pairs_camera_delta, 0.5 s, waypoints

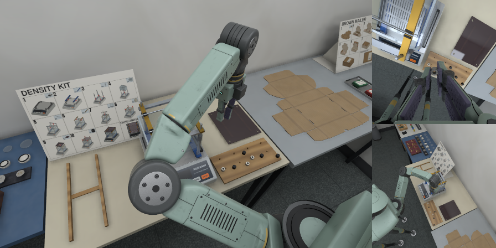R 118 -31 630, -1 65 76, 67 -56 48, 12. Base. Camera 1542, 1 -65 -76

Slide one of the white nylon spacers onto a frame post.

position x=-130 y=-43 z=-3 rotation rx=+0.0 ry=-0.6 rz=-0.2 grip=-12 | base forward=+0 left=+0 turn_left=+0.0
